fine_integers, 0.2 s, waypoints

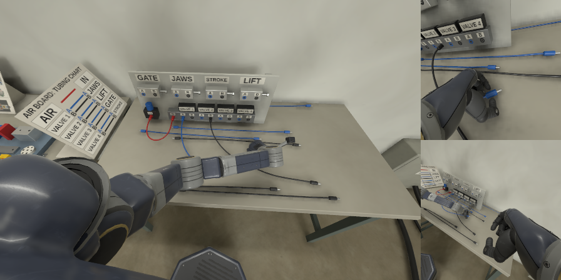R 381 -475 1271, 1 45 -90, 82 51 26, 10, tips 17 29 106, 18 64 108, 6 44 74, -10 40 66, -21 39 59. L 633 -7 847, 29 -24 -93, -64 -77 0, 13, tips 17 -27 106, 17 -66 108, 7 -43 74, -10 -41 66, -22 -39 59. Base. Head 24 50. Camera 104 28 1513, 59 26 -77, 41 -91 0
38117,-47478,127062,-13313,-25456,-6037,959,1722,2935,10646,1766,6410,10807,643,4377,7380,-977,4011,6633,-2110,3897,5926,63345,-721,84739,27897,-10041,5408,1267,1711,-2715,10596,1744,-6633,10756,665,-4332,7382,-1025,-4067,6581,-2163,-3918,5934,0,0,0,4188,8716

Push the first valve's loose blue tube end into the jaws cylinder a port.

38113,-47450,127068,-13314,-25462,-6024,940,1724,3007,10588,1763,6403,10807,638,4405,7379,-983,4015,6640,-2152,3968,5860,63377,-740,84684,27888,-10030,5430,1223,1704,-2711,10596,1699,-6599,10745,665,-4363,7320,-1035,-4063,6534,-2132,-3931,5934,3,1,-1,4186,8716
